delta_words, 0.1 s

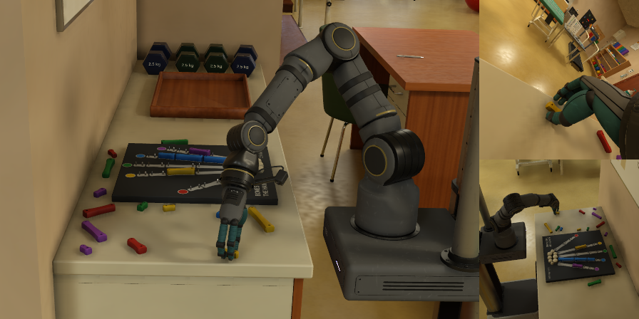R 9 644 1226, -2 100 -7, -30 -8 -95, 25, tips 13 21 104, 18 59 105, 3 58 105. Base. Camera 658, 1 35 94, 100 -4 0

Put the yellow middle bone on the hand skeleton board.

R right 0 close 3t500503500i500497500m500498500 B500500500
